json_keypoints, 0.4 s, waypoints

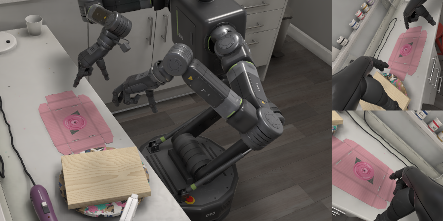R 472 9 867, 0 0 -100, 100 6 0, 72, tips 15 -12 123, 15 106 124, 6 44 74, -10 40 67, -22 39 60. L 421 290 961, 2 1 -100, -79 61 -1, 96, tips 15 10 123, 24 -103 125, 6 -104 126, -10 -40 67, -21 -39 60. Base. Camera 847 1210 1775, -39 -67 -63, -90 42 10
{"right": {"points": [472.3, 8.6, 986.8, 426.1, 5.8, 866.9, 517.9, 11.6, 866.7], "thumb": [15.1, -12.3, 123.0], "index": [15.3, 105.6, 123.7], "middle": [6.3, 43.9, 74.1], "ring": [-10.1, 39.6, 66.7], "little": [-21.5, 38.8, 59.5]}, "left": {"points": [419.0, 289.3, 1080.9, 375.3, 325.4, 960.2, 467.3, 254.6, 961.6], "thumb": [15.1, 9.7, 123.3], "index": [24.0, -103.2, 125.2], "middle": [5.9, -103.9, 125.5], "ring": [-9.9, -40.0, 66.5], "little": [-21.0, -38.8, 59.8]}, "base": [0.0, 0.0, 0.000]}

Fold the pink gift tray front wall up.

{"right": {"points": [472.0, 8.2, 987.1, 426.0, 5.6, 867.1, 517.5, 11.3, 867.0], "thumb": [14.9, -11.9, 123.1], "index": [15.6, 105.6, 124.2], "middle": [6.3, 43.9, 74.0], "ring": [-10.6, 39.4, 66.8], "little": [-21.3, 38.5, 60.0]}, "left": {"points": [500.4, 199.6, 1009.1, 482.8, 253.3, 888.4, 528.9, 146.9, 890.1], "thumb": [15.2, 9.5, 123.4], "index": [23.2, -102.8, 124.9], "middle": [5.9, -103.7, 125.6], "ring": [-9.8, -40.2, 66.9], "little": [-20.7, -38.8, 59.8]}, "base": [0.0, -0.1, 0.000]}
